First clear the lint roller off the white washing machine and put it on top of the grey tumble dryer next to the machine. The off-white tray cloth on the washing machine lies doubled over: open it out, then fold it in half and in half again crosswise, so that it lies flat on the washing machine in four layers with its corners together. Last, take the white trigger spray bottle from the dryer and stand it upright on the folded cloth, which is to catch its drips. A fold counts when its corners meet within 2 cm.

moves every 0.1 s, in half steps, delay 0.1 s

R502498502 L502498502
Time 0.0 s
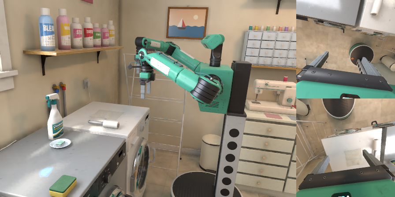C516 R487565652500600500475500403110e546522723 L497577535500600499524501597110e560553473

L493504509
L478514521500500502493e477486513
L460526535500500504500e464484518
L443538549500500504496e451474528
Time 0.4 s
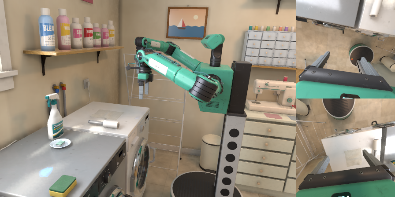C516 R487565652500600500475500403110e546522723 L493580538499600500524501597103e558551474

L435542553500500504500
L434544556501500506495
L432544558503500508500
L432544558503500506496e435488545
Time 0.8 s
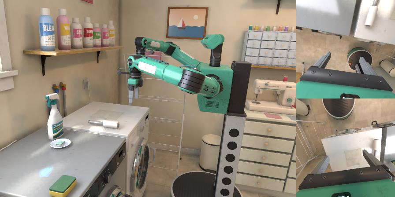C516 R486565652501600500475500403110e546522723 L479590550496600500524501597094e547545481

L432544556501500506500
L430546558501500506495
L428544558503500508500
L430544558503500508496
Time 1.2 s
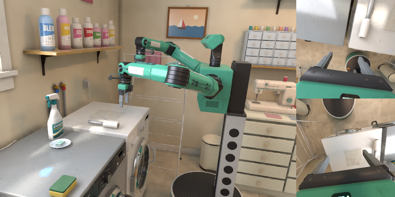C516 R486565652500600500475500403110e546522723 L463601563493600501524501597085e533542492

L432544556501500506500e439498565
L430544556501500506495e439498571
R504498502 L430544558503500508500
L430544558503500508496
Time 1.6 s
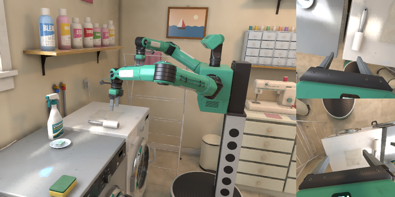C516 R487565652500600500475500403110e546522723 L447611575490599502524500597076e520542506

L430544556501500506500
L430544556501500506496e447524582
L432542556501500506500e455524581
L435538553501500506500
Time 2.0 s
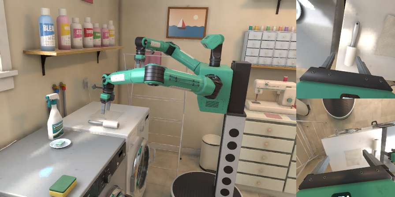C516 R487565652500600500475500403110e546522723 L432622588487599503524500597068e508546522

L446532544501500506500
L461522532501502506500
L480510518
L493500507500500502497
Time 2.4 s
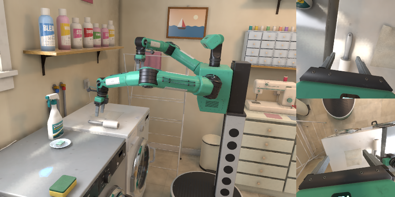C516 R487565652501600500475500403110e546522723 L421629596484599504525500597068e501552535

L500496500500498502497
hold
hold
hold
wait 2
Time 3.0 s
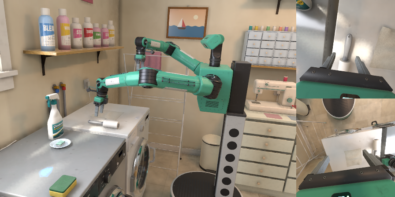C516 R487565652501600500475500403110e546522723 L420629597483599504524500597065e501553537

L504494502
L506494501
hold
hold
hold
